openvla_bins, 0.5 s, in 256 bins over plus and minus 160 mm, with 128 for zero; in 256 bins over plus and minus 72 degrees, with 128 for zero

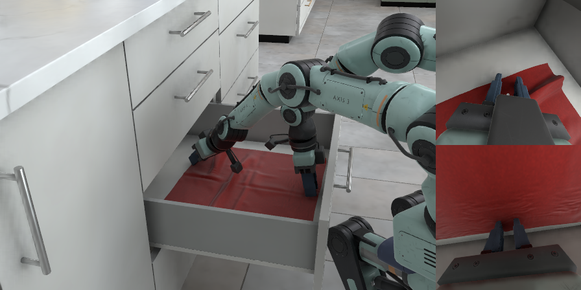R 243 112 1230, 23 88 42, 27 -47 84, 24. L -55 37 1379, -42 35 84, 79 -32 53, 30. Camera 1075, -3 -88 -48

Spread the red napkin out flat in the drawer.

128 128 128 128 128 128 67 114 127 130 129 121 125 81
